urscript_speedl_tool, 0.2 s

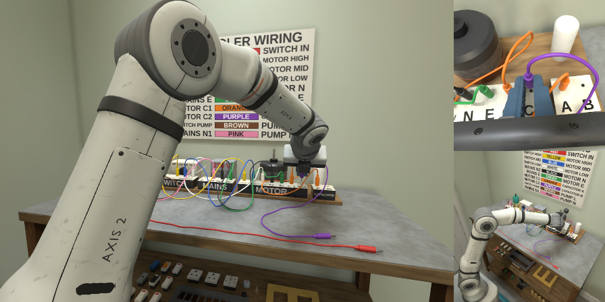R 237 161 692, 22 64 74, 96 0 -28, 10. Camera 248, 0 14 99, 100 0 0

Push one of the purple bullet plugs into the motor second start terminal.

speedl(in_tool([-0.020, 0.001, 0.015, 0.00, 0.00, 0.00]), a=5)
rq_move(255)
